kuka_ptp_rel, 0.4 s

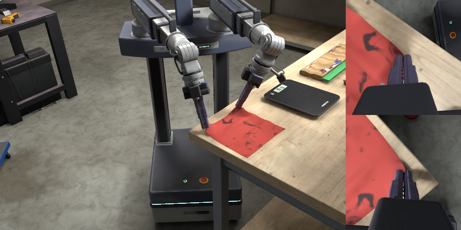R joints -20 49 83 3 -65 24, 642 57 929, 38 19 -90, -4 -97 -22, 1. L joints 13 31 60 25 -94 -107, 535 181 929, 3 -43 -90, -100 7 -7, 2. Torso joints 655. Camera 1640 33 1633, -83 -6 -55, -2 100 -8

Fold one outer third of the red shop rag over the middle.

R: PTP_REL {A1 6.25, A2 12.6, A3 12.2, A4 14.27, A5 -9.33, A6 -12.81}
R: GRIP(0.0)
L: PTP_REL {A1 -2.17, A2 -22.4, A3 -22.7, A4 0.26, A5 6.91, A6 5.87}
L: GRIP(1.0)
